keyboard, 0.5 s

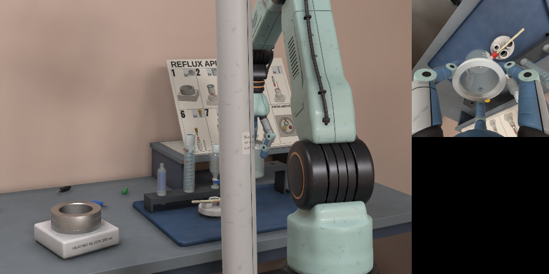R 120 343 1444, 0 100 1, -72 0 69, 66, tips 0 -44 146, 34 20 146, -34 20 146. Base. Camera 1403, 1 21 98, 100 -3 0

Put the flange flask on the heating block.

> a86 r1 s44 q2 x15 index -1 1 0
